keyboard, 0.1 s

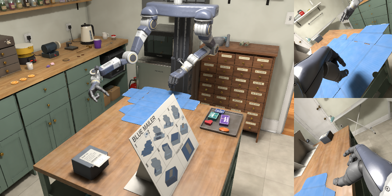R -297 709 1433, 70 37 -60, -67 7 -74, 52, tips 15 1 125, 15 93 126, 6 43 75, -10 40 66, -21 39 60. L 161 736 1655, -26 96 -8, 77 26 58, 2, tips 15 -34 124, 16 -59 125, 6 -44 74, -10 -40 66, -22 -39 60. Base. Camera 1685, -1 45 89, 100 2 0

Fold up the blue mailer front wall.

R> a2 w1 L> a2 w1 B 0 -1 0.0
